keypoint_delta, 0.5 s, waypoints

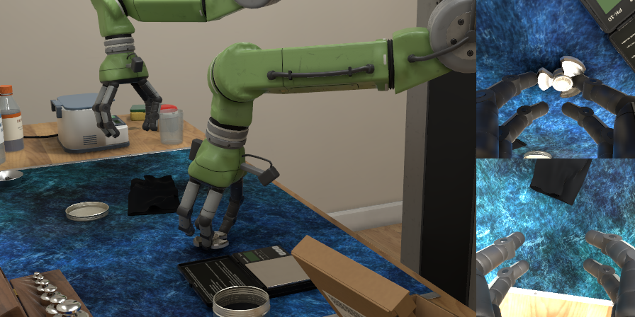R -225 343 1439, 9 98 -15, -85 0 -53, 66, tips 18 -41 147, 18 41 147, -18 41 146, -18 -41 146. L -60 413 1045, -23 97 11, -44 0 -90, 36, tips 18 24 146, 18 -27 146, -18 -15 144, -18 15 144. Camera 439, -1 28 96, 100 2 0

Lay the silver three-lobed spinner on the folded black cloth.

R500500500504500503496500498t500500500i500500500m500500500r500499500 L498466505506500515493500487t500489497i500516496m500504499r500496499
